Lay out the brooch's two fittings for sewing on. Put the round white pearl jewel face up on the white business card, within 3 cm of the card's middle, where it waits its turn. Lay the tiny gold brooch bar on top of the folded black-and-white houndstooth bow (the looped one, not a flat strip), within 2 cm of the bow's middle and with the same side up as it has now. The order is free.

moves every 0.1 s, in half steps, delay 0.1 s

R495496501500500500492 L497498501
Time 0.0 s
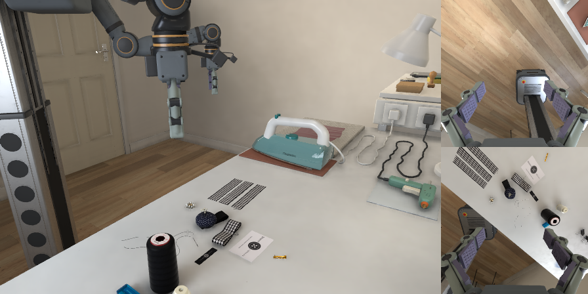C521 R476543393500600500514500401106e403456372 L490556567500600500514500401106e410508557

R496504507
R495518516500502500480
R497534529500504500500
R499548538498506499479
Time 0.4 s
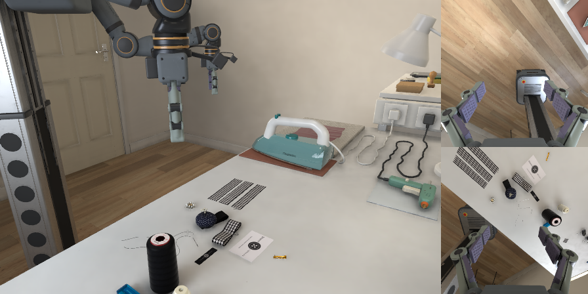C521 R476544394500600500513500401085e402460373 L490556567500600500514500401106e410508556

R500560548498508499500
R500568556498508499478
R500574560498508499500
R501578563500508500487
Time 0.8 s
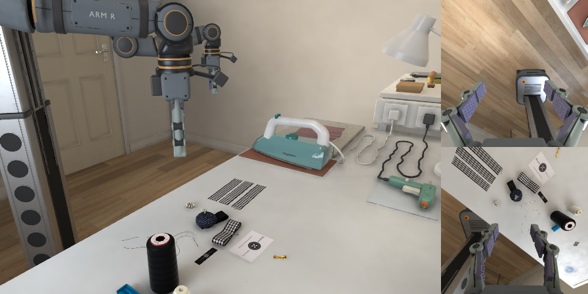C521 R476554401500600500509500400056e398482382 L490556567500600500514500401106e410508556

R501578563500510500500
R501578563500510500500
R500572560498508499500
R502568557499508497500
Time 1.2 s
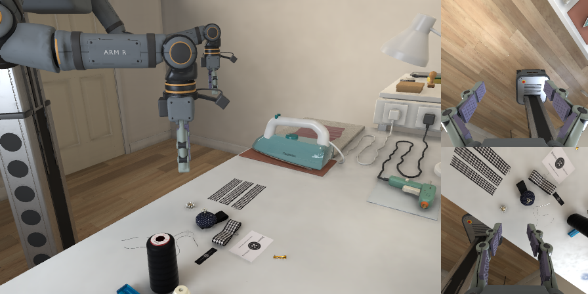C521 R477567411499600500504501400050e397499397 L490556567500600500514500401106e410508556

R501560551499506497500
R500552544499506497500
R499536534
R498520520
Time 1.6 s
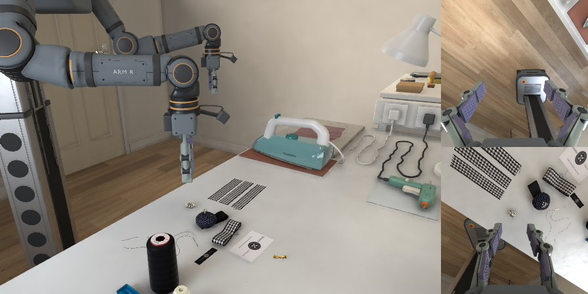C521 R477577418500600500501500400050e397507409 L490556567500600500514500401106e410508556

hold
hold
hold
hold
hold
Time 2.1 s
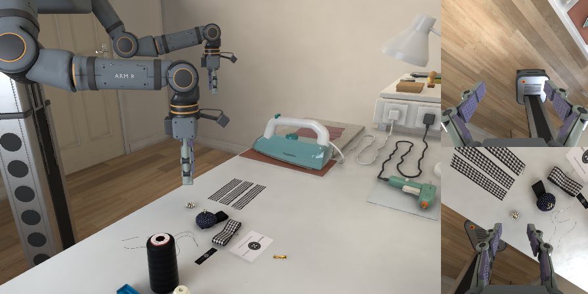C521 R477578420500600500500500400050e397509412 L490556567500600500514500401106e410508556

hold
R496496500
hold
hold
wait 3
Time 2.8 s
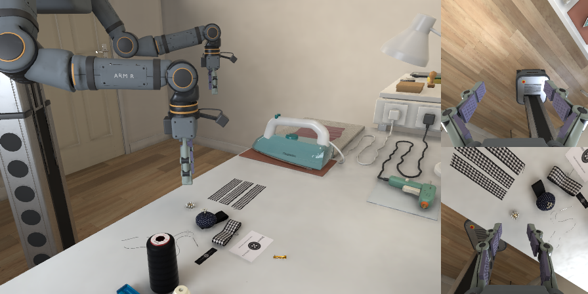C521 R477578420500600500500500400050e396509412 L490556567500600500514500401106e410508556

L499500502
L499504502
Re504508498 L497508501e502508501
Re503514495 L497512501e502516501
Re502518492 L497518501e502522501
R499496502e503520490 L497520501e502524501
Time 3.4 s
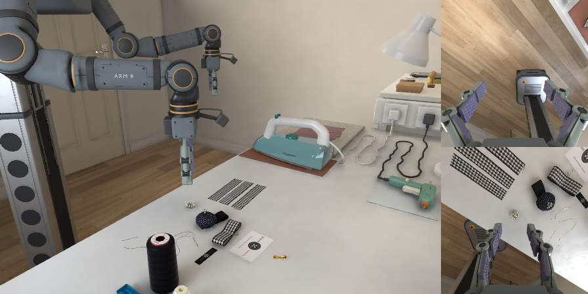C521 R477578420500600500500500400050e396510411 L490558568500600500514500401106e410509556

Re504522489 L497526501e502526501
Re505524487 L497530501e502530501
Re505528484 L497534501e502534501
Re506530482 L499538502e502538501
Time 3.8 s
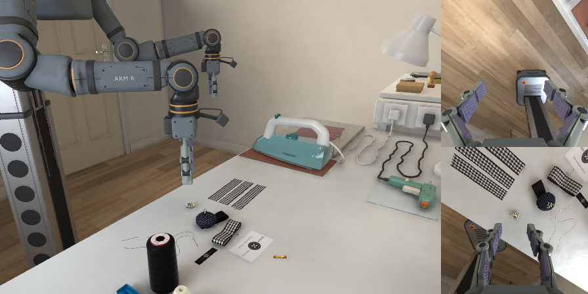C521 R477578420501600500500500400050e396513409 L490562567500600500514500401106e410513556

R497496501e507532481 L499540502e503542502
Re507534479 L499544502e502546501
Re508536477 L497548501e502550501
Re509536475 L497550501e502552501
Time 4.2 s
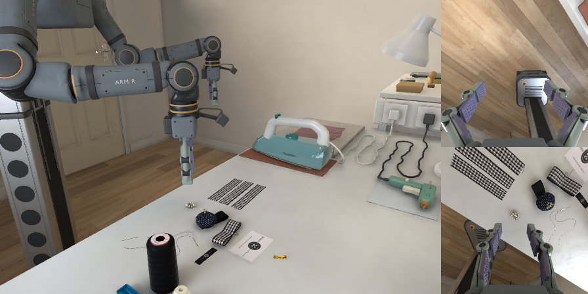C521 R477578420501600500500500400050e396517406 L490568568500600500514500401106e410520557

Re512536475 L497554501e502554501
Re512536475 L497556501e503554499
Re512536475 L497558501e502554501
Re515534474 L497558501e502554501
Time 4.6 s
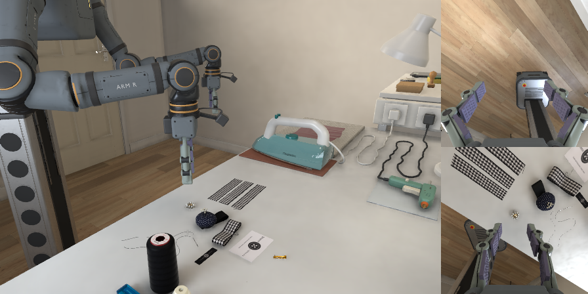C521 R477578420501600500500500400050e397523401 L490577568500600500514500401106e410529557

Re515534474 L497560501e502554501
Re517532475 L500562500e503554499
Re512522484 L500542500e502538501
Re513524482 L499540502e503540499
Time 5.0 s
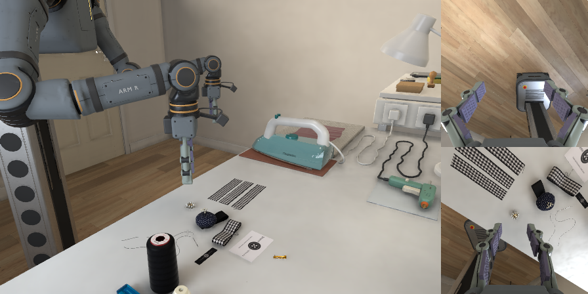C521 R477578420501600500500500400050e399528397 L490587568500600500514500401106e410537557

Re516528477 L497542501e502550501
Re517528475 L497550501e502556501
Re518528473 L497554501e502556501
Re519526474 L499554502e502556501
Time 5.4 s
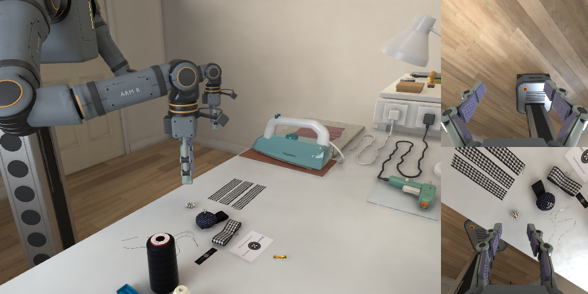C521 R477578420501600500500500400050e401532392 L490595567500600500514500401106e410546556

Re519524474 L499554502e502556501
Re518524476 L499554502e502556501
Re518524476 L497554501e502556501
Re522528474 L497554501e503566499
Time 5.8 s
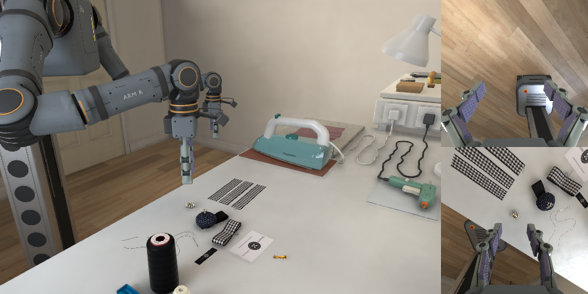C521 R477578420501600500500500400050e404535387 L490604568500600500514500401106e410555557

Re517522482 L497538501e503550499
Re508512493 Le503522499
Re515522486 L497522501e506544501
R497500501e511518493 L499518502e504530500
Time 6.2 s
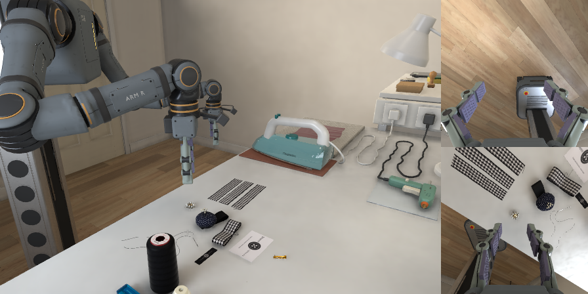C521 R477578420501600500500500400050e405536385 L490610568500600500514500401106e409559556

Re513518489 L500528500e504538500
Re516522484 L499534502e504548500
Re517522482 L499538502e504554500
R497498501e515522486 L499538502e504550500
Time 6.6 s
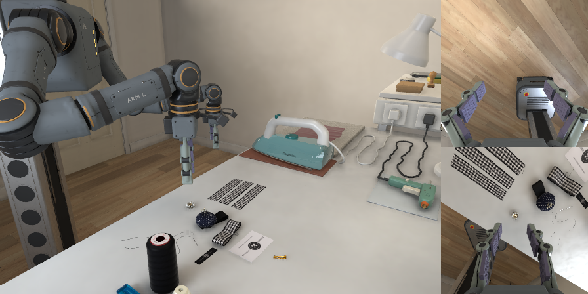C521 R477578420501600500500500400050e407538382 L490615567500600500514500401106e410566556

Re513520489 L499534502e502542501
Re510518494 L497530501e502534501
Re509516496 L497526501e502528501
L497524501
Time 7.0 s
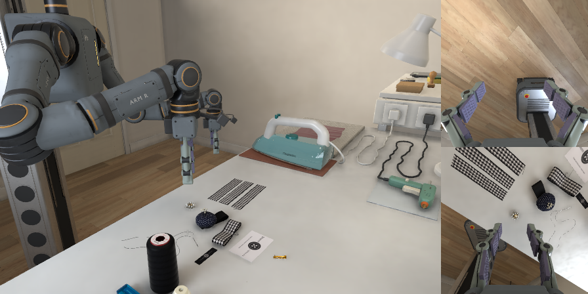C521 R477578420501600500500500400050e409541380 L490620568500600500514500401106e410573557

Re507514500 L497520501e502518501
L497514501
R496500500 L497510501
hold
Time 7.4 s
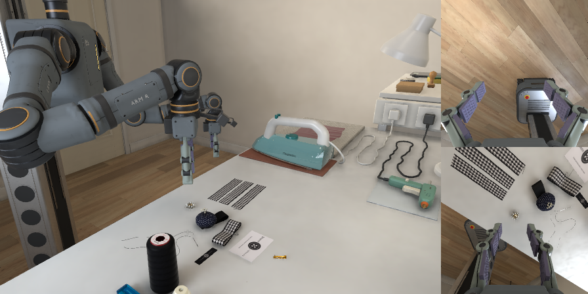C521 R477578420500600500500500400050e409541380 L490623568500600500514500401106e410575557

hold
hold
R497500501500500500503
R498508499
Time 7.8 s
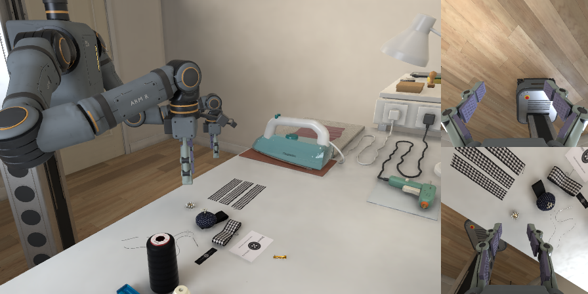C521 R477578420500600500500500400050e409541379 L490624568500600500514500401106e410575556

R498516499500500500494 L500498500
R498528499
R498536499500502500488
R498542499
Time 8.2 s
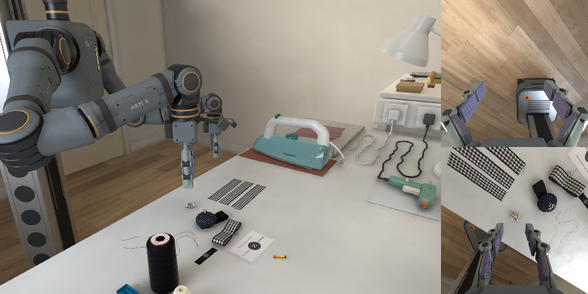C521 R477581420500600500500500400041e409543380 L490624567500600500514500401106e410575556

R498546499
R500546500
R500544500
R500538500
